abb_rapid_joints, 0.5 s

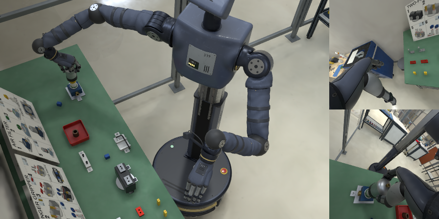R joints -18 79 1 57 102 -106 -162, 226 -657 176, 0 0 -100, -60 80 0, 43, tips 17 18 124, 24 76 125, 6 76 125, -10 43 56, -22 42 51. L joints 34 22 -19 114 20 -102 27, 554 198 305, 0 0 -100, -100 0 0, 96, tips 15 12 123, 21 -106 124, 4 -106 125, -13 -107 122, -28 -104 102. Torso joints 939. Base. Camera 1194 388 1658, -53 -27 -80, -48 88 2
T_ROB_R: MoveAbsJ [-17.7,79.2,1.4,57.5,101.6,-105.6,-161.7], vmax, fine, tool0;
T_ROB_R: g_MoveTo 43.1;
T_ROB_R: Set_thumb [16.5,17.8,124.5];
T_ROB_R: Set_index [23.6,76.2,125.2];
T_ROB_R: Set_middle [5.9,75.6,125.1];
T_ROB_R: Set_ring [-10.5,43.1,55.8];
T_ROB_R: Set_little [-22.0,41.6,51.1];
T_ROB_L: MoveAbsJ [33.8,22.4,-19.5,114.2,20.4,-102.4,26.6], vmax, fine, tool0;
T_ROB_L: g_MoveTo 96.0;
T_ROB_L: Set_thumb [15.0,12.0,123.1];
T_ROB_L: Set_index [21.1,-105.7,124.2];
T_ROB_L: Set_middle [4.0,-106.2,125.3];
T_ROB_L: Set_ring [-12.6,-106.9,121.5];
T_ROB_L: Set_little [-28.2,-104.4,102.2];
Set_torso [939.1];
Set_base [0.0,0.0,0.0];

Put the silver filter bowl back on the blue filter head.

T_ROB_R: MoveAbsJ [-4.9,72.8,-7.4,51.3,93.6,-105.3,-164.5], vmax, fine, tool0;
T_ROB_R: g_MoveTo 28.0;
T_ROB_R: Set_thumb [21.1,62.0,107.4];
T_ROB_R: Set_index [20.6,50.8,118.2];
T_ROB_R: Set_middle [5.9,54.2,117.1];
T_ROB_R: Set_ring [-10.6,42.8,55.7];
T_ROB_R: Set_little [-21.4,41.1,51.1];
T_ROB_L: MoveAbsJ [33.8,22.5,-19.4,114.2,20.5,-102.3,26.5], vmax, fine, tool0;
